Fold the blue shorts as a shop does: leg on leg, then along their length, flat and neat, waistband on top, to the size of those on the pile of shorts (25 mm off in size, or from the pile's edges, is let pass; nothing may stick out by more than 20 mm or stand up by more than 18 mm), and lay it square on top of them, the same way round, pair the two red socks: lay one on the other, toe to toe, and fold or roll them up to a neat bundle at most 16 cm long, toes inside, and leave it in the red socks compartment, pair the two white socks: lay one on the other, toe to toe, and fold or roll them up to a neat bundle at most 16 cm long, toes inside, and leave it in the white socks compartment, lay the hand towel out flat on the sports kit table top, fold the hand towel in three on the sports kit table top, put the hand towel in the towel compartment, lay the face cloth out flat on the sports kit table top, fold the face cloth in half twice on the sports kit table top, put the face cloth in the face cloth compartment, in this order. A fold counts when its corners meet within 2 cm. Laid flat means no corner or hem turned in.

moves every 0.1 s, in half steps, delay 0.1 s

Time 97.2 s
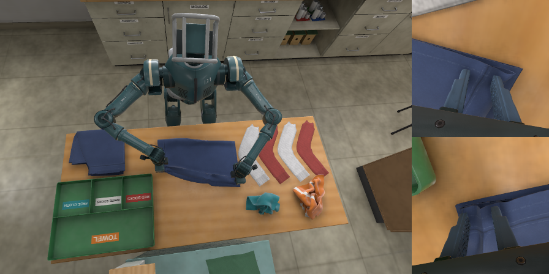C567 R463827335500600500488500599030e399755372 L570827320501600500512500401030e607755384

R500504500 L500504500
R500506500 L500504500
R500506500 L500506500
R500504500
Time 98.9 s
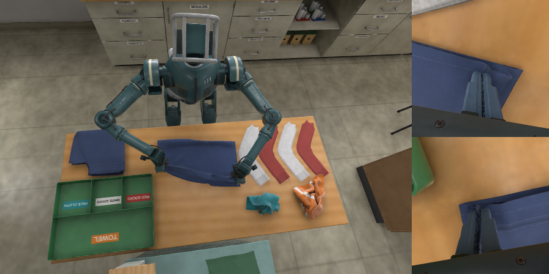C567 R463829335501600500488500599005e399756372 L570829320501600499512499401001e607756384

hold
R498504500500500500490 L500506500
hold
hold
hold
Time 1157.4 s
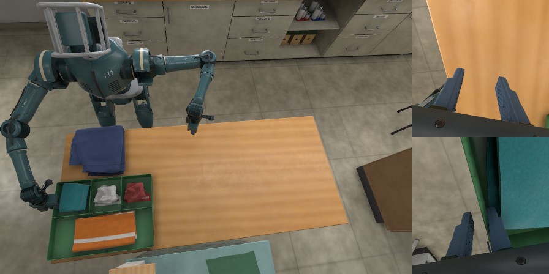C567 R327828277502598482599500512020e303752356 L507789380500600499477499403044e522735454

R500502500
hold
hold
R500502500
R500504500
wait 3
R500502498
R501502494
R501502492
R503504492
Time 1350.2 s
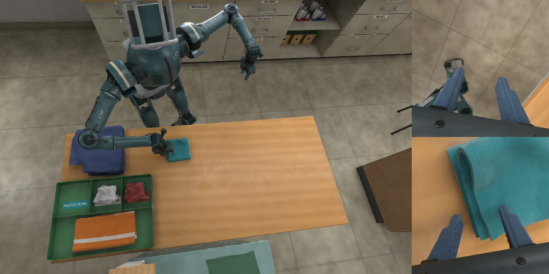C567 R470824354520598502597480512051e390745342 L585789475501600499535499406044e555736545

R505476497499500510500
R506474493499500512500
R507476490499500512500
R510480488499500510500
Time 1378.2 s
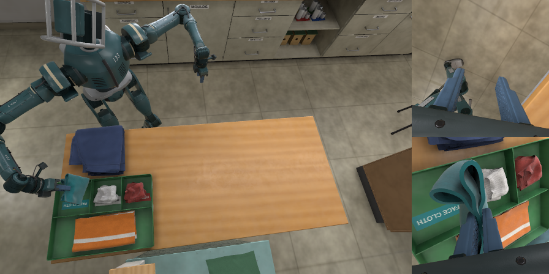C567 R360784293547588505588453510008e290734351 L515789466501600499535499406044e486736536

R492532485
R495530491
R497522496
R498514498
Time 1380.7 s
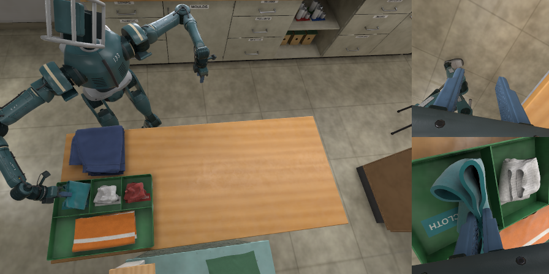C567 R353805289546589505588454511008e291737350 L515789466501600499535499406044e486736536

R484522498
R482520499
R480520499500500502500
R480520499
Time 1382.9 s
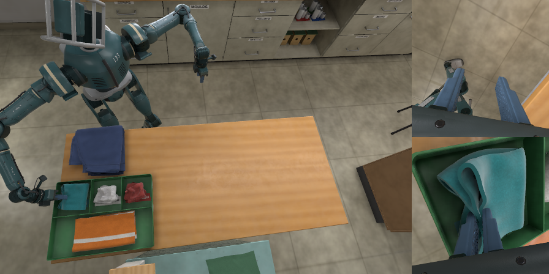C567 R341820288545589506588455512008e292739349 L515789466501600499535499406044e486736536

R503496495502494488500
R503496493502494488500
R501496496502492486500
R501496496502492486500
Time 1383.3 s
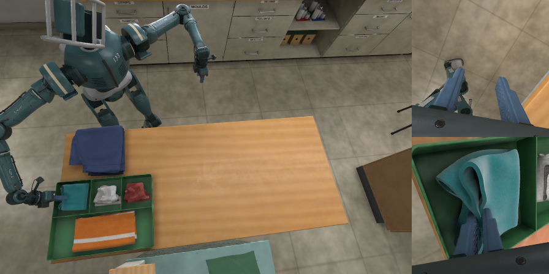C567 R342819287552585509583447515008e294740348 L515789466501600499535499406044e486736536

R501496496502494488500e513498490
R504496497501496490500
R504496497
R500500500
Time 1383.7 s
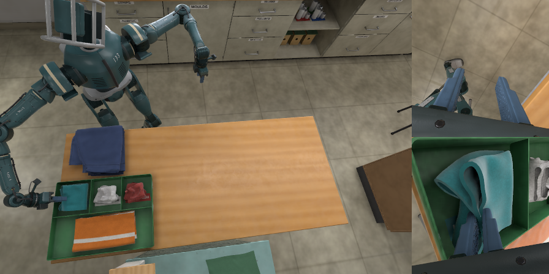C567 R342819286558580512578441518008e296741346 L515789466501600499535499406044e486735536

hold
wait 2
R500500500500500500515
R500500500500500500509
hold
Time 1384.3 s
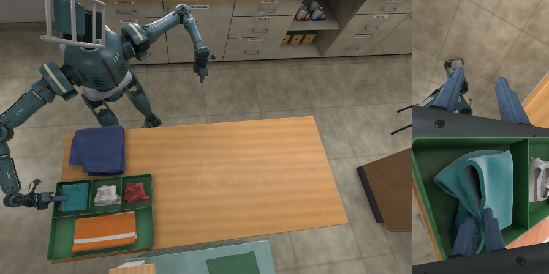C567 R342819286558580512578441518017e296741346 L515789466501600499535499406044e486735536

hold
hold
hold
hold
R500500500500500500492
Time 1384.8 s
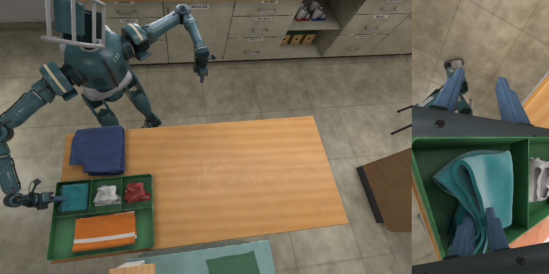C567 R342819286558580512578441518017e296741346 L515789466501600499535499406044e486735536

R500500500500500500492
R500500500500500500494
R500500500500500500495
hold
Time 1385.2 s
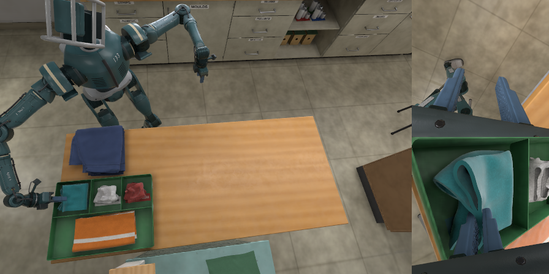C567 R342819286558580512578441518007e296741346 L515789466501600499535499406044e486735536

hold
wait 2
R502496502500500502500
R502492502501500504500
R502492502501500504500
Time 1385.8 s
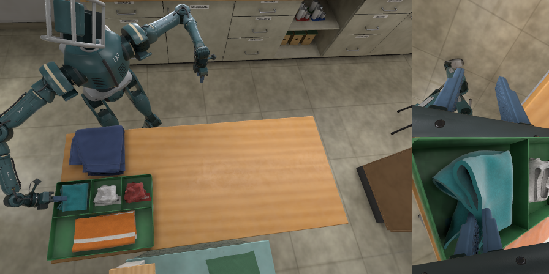C567 R343818286557581512579442518007e296741346 L515789466501600499535499406044e486735536

R502492500501500504500
R502494498499500506500
R502494498499500506500
hold
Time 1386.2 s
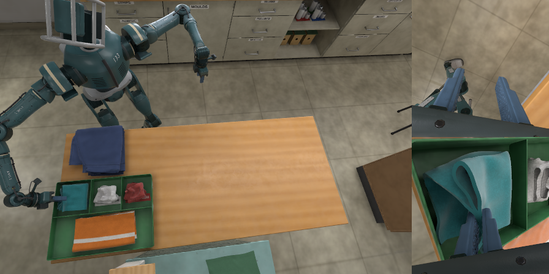C567 R343817286554583512581445519007e296740347 L515789466501600499535499406044e486735536

R500498500
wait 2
R498502500500500502500
R496504501501500504500
R496508501499502506500
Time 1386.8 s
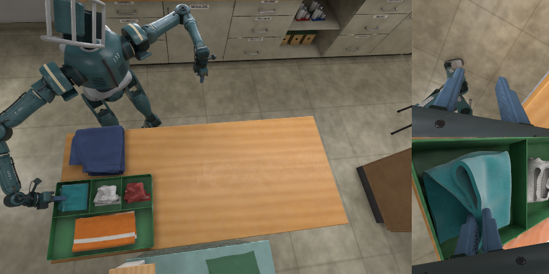C567 R343816286553584512582446519007e296740347 L515789466501600499535499406044e486735536

R494510501497502508500
R492512501497502508500
R492512499498502510500
R494510499499502510500
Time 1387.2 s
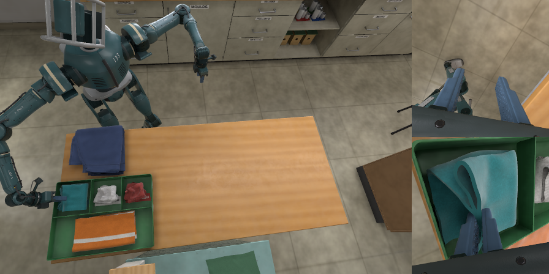C567 R342818286549586511584450519007e295739347 L515789466501600499535499406044e486735536

R494510499499502508500
R492510501497502508500
R490510501497502508500
R492508499499502508500
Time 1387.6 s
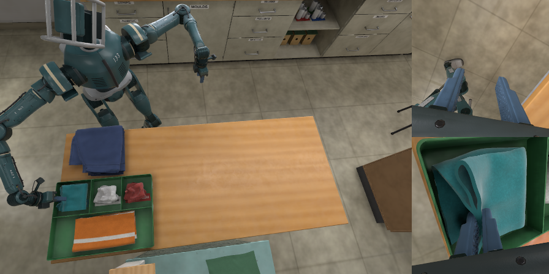C567 R340821286543590509588456518007e295739347 L515789466501600499535499406044e486735536

R494506501499502506500
R498504500
R498502500
hold
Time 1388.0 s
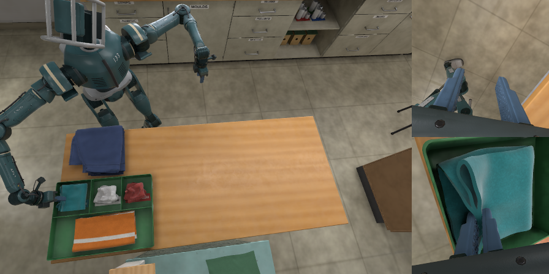C567 R339822286540591507590459518007e295739347 L515789466501600499535499406044e486735536

hold
hold
R500502500500502502500
R500504498501502504500
R500508498499502506500
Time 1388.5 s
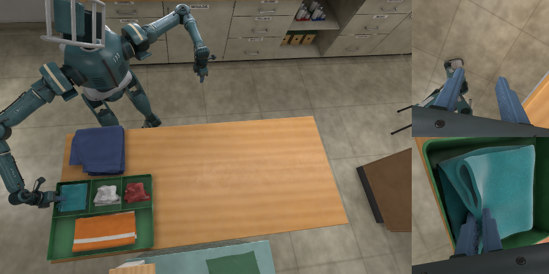C567 R339822286540592507590460517007e295739347 L515789466501600499535499406044e486735536

R498512500499502508500
R498514502499504506500
R500512500499504506500
R500510500499502506500
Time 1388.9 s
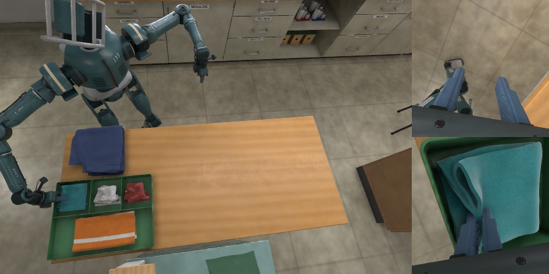C567 R339824286536593506592464515007e295740347 L515789466501600499535499406044e486735536

R500506500499502504500
R498504500
hold
R500502500
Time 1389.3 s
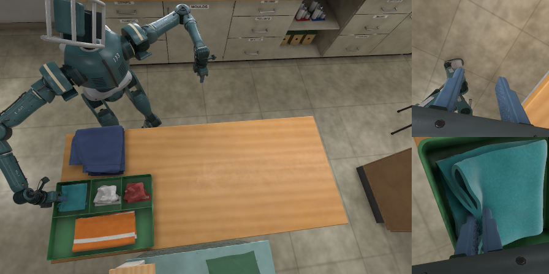C567 R339825286534594505593466515007e295740347 L515789466501600499535499406044e486735536

R500502500500500502500
hold
hold
R500502500500500500516
hold
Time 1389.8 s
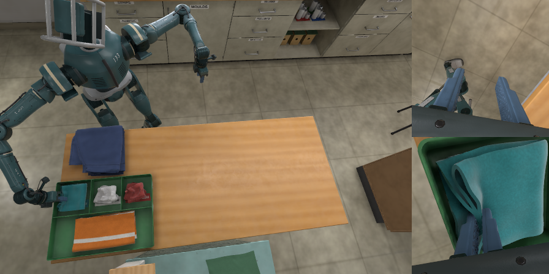C567 R339825286533594505593466515009e295740347 L515789466501600499535499406044e486735536

hold
hold
hold
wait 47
R496492499
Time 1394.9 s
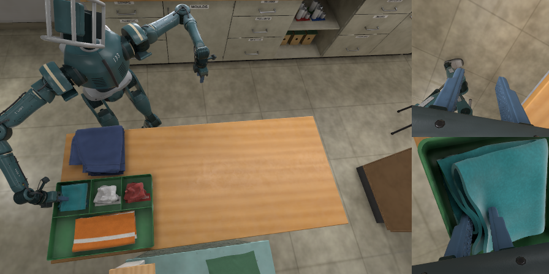C567 R338826286533594505593466515023e296740347 L515789466501600499535499406044e486735536

R492484497
R490476498
R488472498
R488470498500500502500
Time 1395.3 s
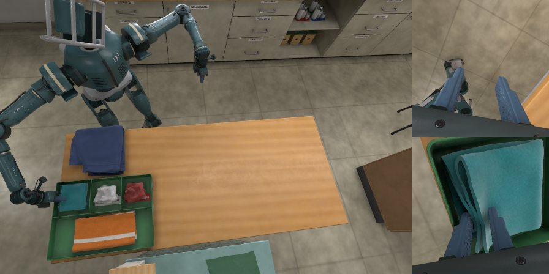C567 R337822286533594505593466515023e294739348 L515789466501600499535499406044e486735536

R488472498501500506500
R489472494499502510500
R492474487498502514500
R493478483498502516500
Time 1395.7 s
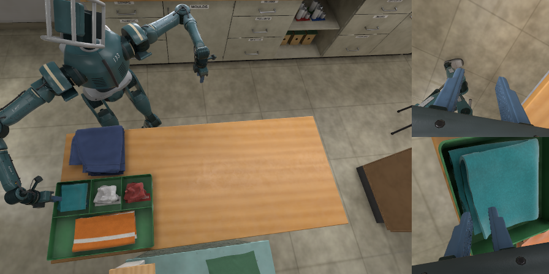C567 R334816285528596504595471514023e293737349 L515789466501600499535499406044e486735536

R496482476498502516500
R500486472498502514500
R502488469498502514500
R504492469498502512500
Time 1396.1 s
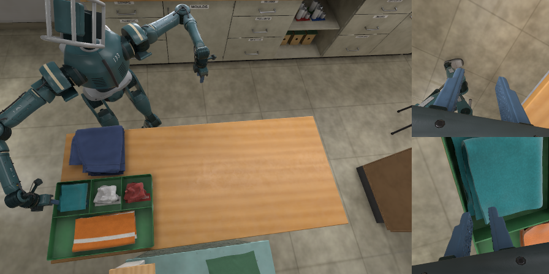C567 R333812280519598503597481513023e296737346 L515789466501600499535499406044e486735536

R506494471498502510500
R504496475498500510500
R502498484499500508500
R501500492
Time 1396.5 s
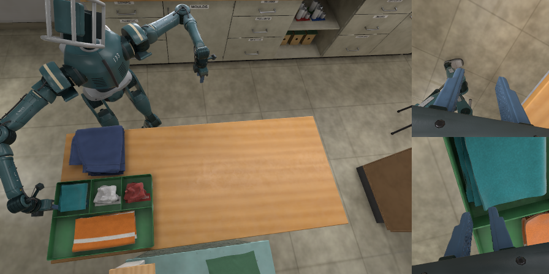C567 R334811274509600501599491512023e302738342 L515789466501600499535499406044e486735536

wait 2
R500500500
hold
R502500500500500500511
R506504499500500502500
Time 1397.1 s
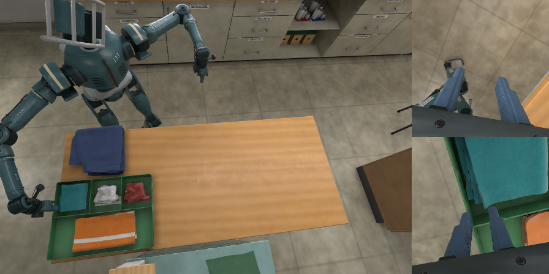C567 R334811273509600501599491512024e303738341 L515789466501600499535499406044e486735536

R508506499
R508508499498500502500
R506508499498500502500
R506508501498500502500
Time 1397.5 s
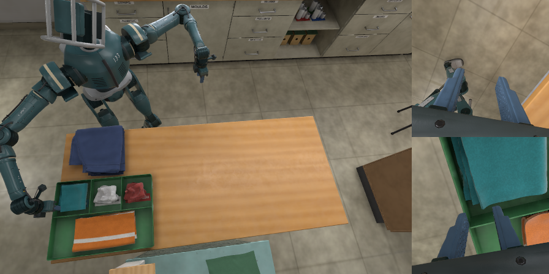C567 R336812273507600501599493512034e304739341 L515789466501600499535499406044e486735536

R506508499
R506510499500500502500
R508510499501500504500
R506510501
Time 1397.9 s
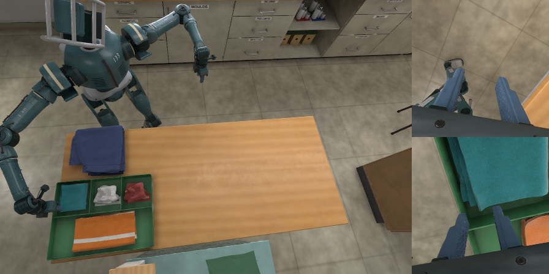C567 R337814273505600500599494512034e305739340 L515789466501600499535499406044e486735536

R502508502
R500510500498500502500
R502510500
R502510500
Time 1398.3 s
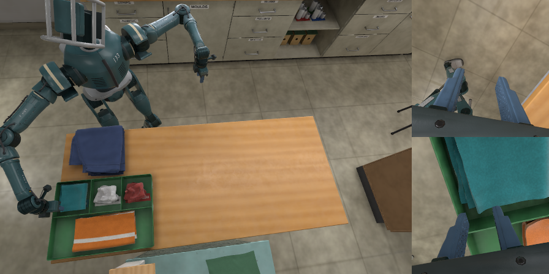C567 R338816273504600500599496512034e306740340 L515789466501600499535499406044e486735536

R502510500
R502512500
R502512500
R502512500
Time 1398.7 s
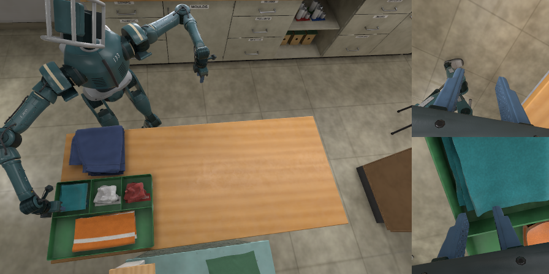C567 R338818273504600500599496512034e307740339 L515789466501600499535499406044e486735536

R500512500
R500512500
R500510500
R502510500
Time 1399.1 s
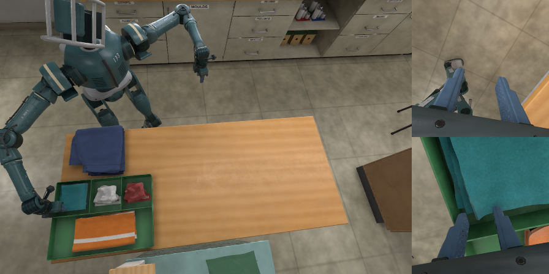C567 R338821273504600500599496512034e308741339 L515789466501600499535499406044e486735536

R502512500
R502512500
R500512500
R500510500
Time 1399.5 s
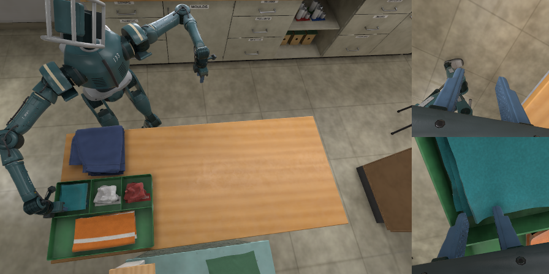C567 R339823273504600500599496512034e309742339 L515789466501600499535499406044e486735536

R500506500
hold
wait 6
R500502502
R500506502
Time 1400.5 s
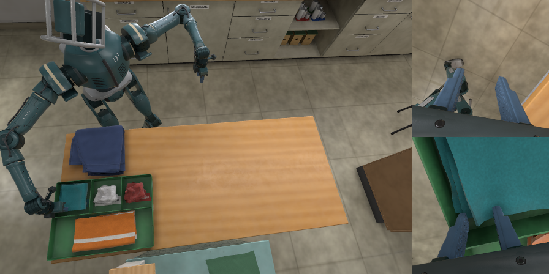C567 R339824273504600500599496512034e309743338 L515789466501600499535499406044e486735536

hold
R502506500502500500500
hold
hold
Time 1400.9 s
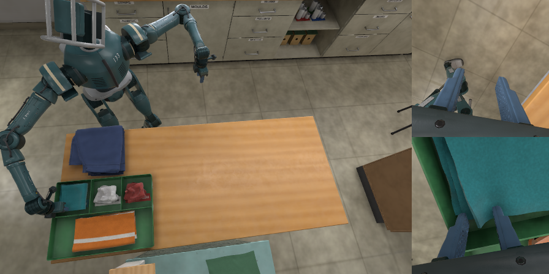C567 R339825273504600500599496512034e309743338 L515789466501600499535499406044e486735536

R498500500
hold
R500500500500500500490
R500500500500500500490
R500500500500500500490
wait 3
R500500500500500500490
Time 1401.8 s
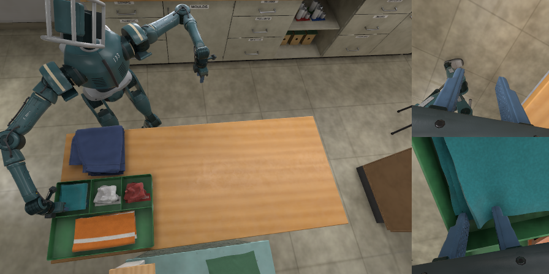C567 R339825273504600501599496512028e310743338 L515789466501600499535499406044e486735536

R500500500500500500490
R500500500500500500491
R498500500500500500493
hold
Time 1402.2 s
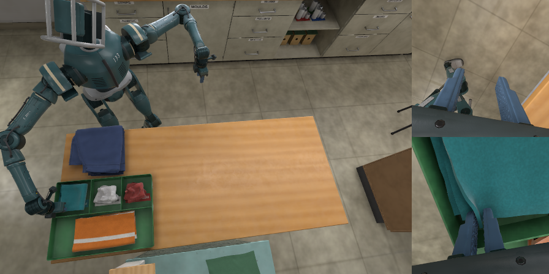C567 R339825273504600501599496512010e310743338 L515789466501600499535499406044e486735536

R500502500500500500495
hold
hold
hold
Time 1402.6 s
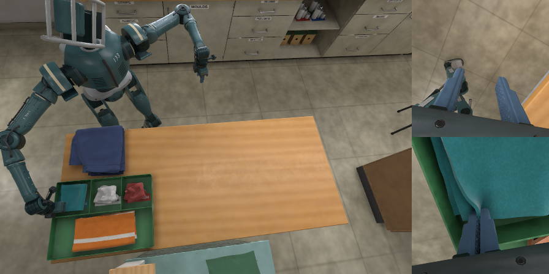C567 R339825273504600501599496512003e310743338 L515789466501600499535499406044e486735536

hold
R498498500499500496500
R496496503501500492500
R496496503500500488500
R496496503502500484500
R496494503502500484500
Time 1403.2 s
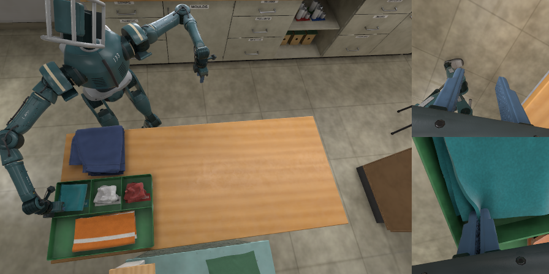C567 R338825274509600501599491512003e308743339 L515789466501600499535499406044e486735536

R494494503502500484500
R494494503502500484500
R494494503503500481500
R494494503503500481500
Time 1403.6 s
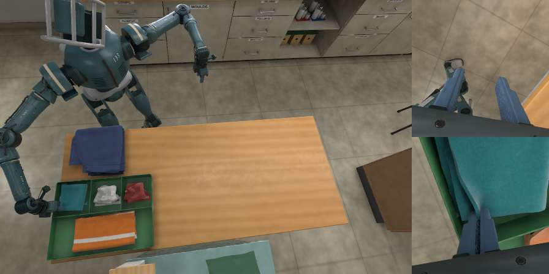C567 R337824274521598502597479512003e305743341 L515789466501600499535499406044e486735536

R494494503502500484500
R494494503502500484500
R495494505502500484500
R494496503502500486500
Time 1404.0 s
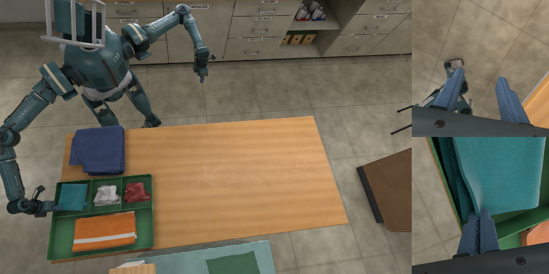C567 R336822275533594503594467512003e303743342 L515789466501600499535499406044e486735536

R494498503501500490500
hold
hold
hold
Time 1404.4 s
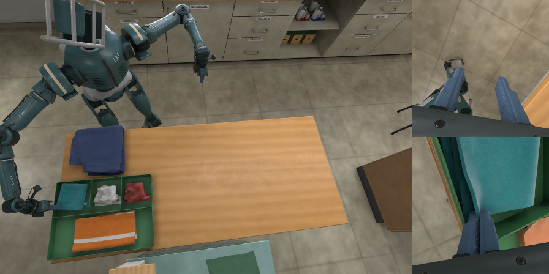C567 R335822275540592504591460511003e301744343 L515789466501600499535499406044e486735536

hold
hold
R502500500
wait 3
R500502502
R502504502500500502500
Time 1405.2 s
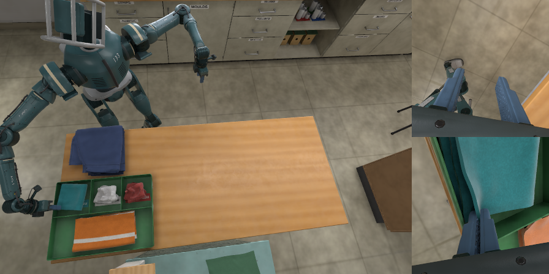C567 R335822275539592504591460511003e301744343 L515789466501600499535499406044e486735536

R502506500501502506500
R502506500501502506500
R502506500499500506500
R500506500499500506500
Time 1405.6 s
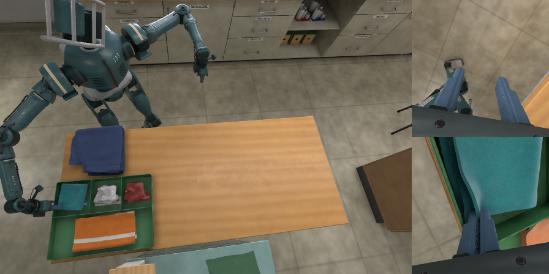C567 R336823276537593504592463510003e302744343 L515789466501600499535499406044e486735536

R500506500499500506500
R500506502501502506500
R500506502501502506500
R500506500499500506500
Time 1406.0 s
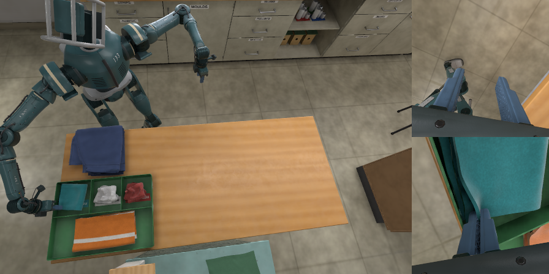C567 R336824276532595503594468510003e302744342 L515789466501600499535499406044e486735536

R500508500499500506500
R502508500499500506500
R502508502499500506500
R502506502501500506500
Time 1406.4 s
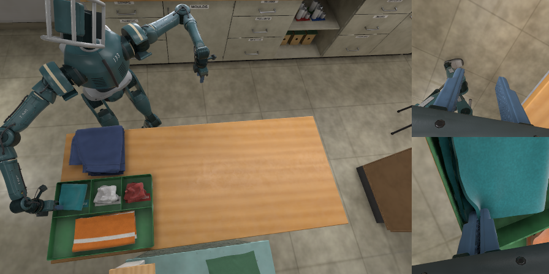C567 R336825276528596503595472510003e303744342 L515789466501600499535499406044e486735536

R500506500501502506500
hold
R500506502500500502500
hold
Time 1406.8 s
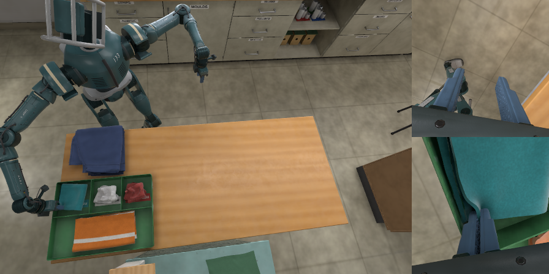C567 R336826276525597502596475509003e303744342 L515789466501600499535499406044e486735536

hold
R502504502
R504506501500498502500
R504506501
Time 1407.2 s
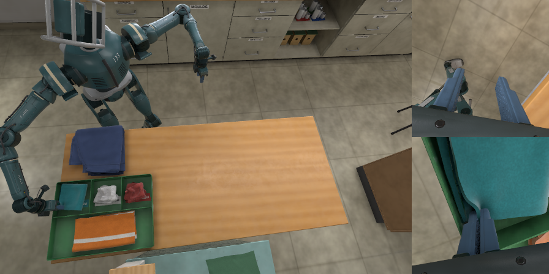C567 R336826276525597502596475510003e303744342 L515789466501600499535499406044e486735536

R506506499500496500500
R508504499500496500500
R510504499500496500500
R510504499500496500500
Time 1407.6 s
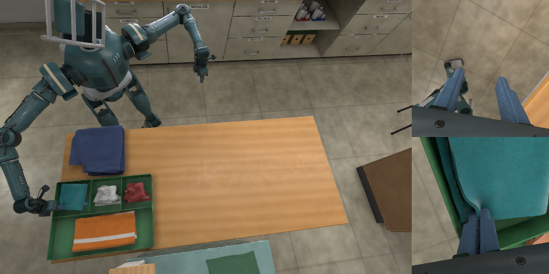C567 R337826276524597503596476512003e304744341 L515789466501600499535499406044e486735536

R508504499500496500500
R508506499
R510506499500496500500
R510506499
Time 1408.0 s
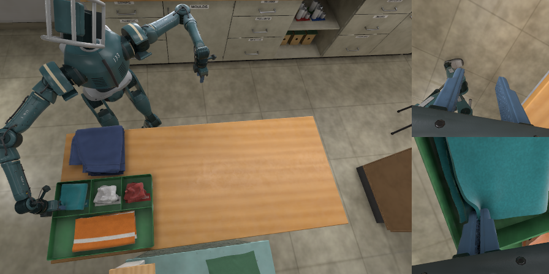C567 R339826275524597503596476514003e305744341 L515789466501600499535499406044e486735536

R510506499500496502500
R510506499500496502500
R510506501500496500500
R508506501500496500500
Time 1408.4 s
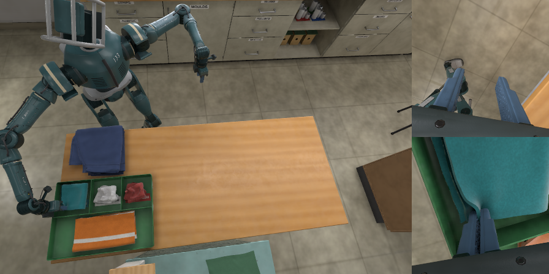C567 R341826275523597504596476517003e307745340 L515789466501600499535499406044e486735536

R508506499500496500500
R508504499
R508504499500496500500
hold
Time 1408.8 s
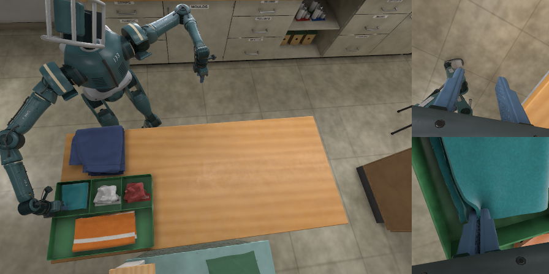C567 R342826275524597504595476519003e307745340 L515789466501600499535499406044e486735536

R504504499
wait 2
R502506500
hold
R502504500
R502502502501500494500
